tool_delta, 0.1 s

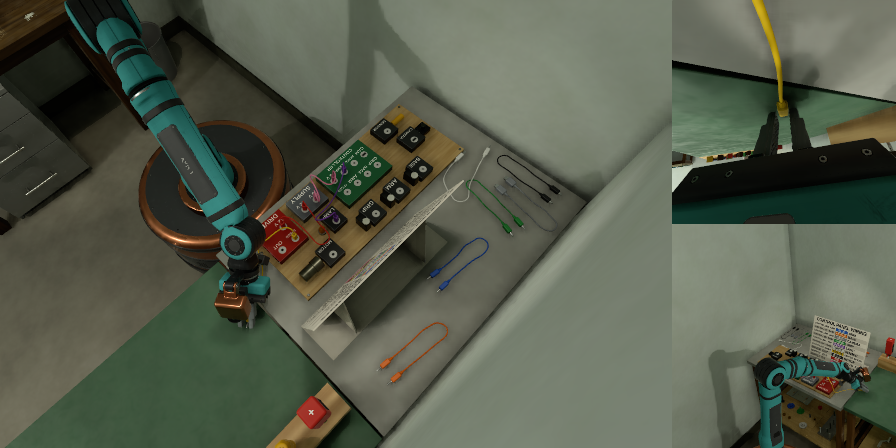R -292 1014 223, -9 72 -69, 99 0 -13, 17. Camera 1019, -6 90 43, 100 7 0

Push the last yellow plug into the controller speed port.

R501500500500493500500
